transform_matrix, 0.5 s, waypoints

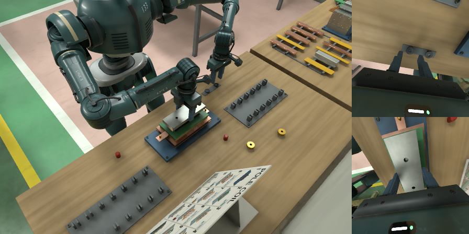R 417 -3 115, 0 -1 -100, 100 0 0, 58. L 326 285 51, 0 -1 -100, 0 -100 1, 40. Base. Camera 863 -458 868, -46 43 -78, 67 75 1
right matrix: 0.002 1.000 -0.002 0.417 1.000 -0.002 -0.006 -0.003 -0.006 -0.002 -1.000 0.115; gripper: 0.058
left matrix: 1.000 0.003 -0.003 0.326 0.003 -1.000 -0.006 0.285 -0.003 0.006 -1.000 0.051; gripper: 0.040
base: 0.000 0.000 0.000

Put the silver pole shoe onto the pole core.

right matrix: 0.004 1.000 -0.002 0.417 1.000 -0.004 -0.005 -0.003 -0.006 -0.002 -1.000 0.097; gripper: 0.078
left matrix: 1.000 0.003 -0.002 0.325 0.003 -1.000 -0.006 0.285 -0.002 0.006 -1.000 0.052
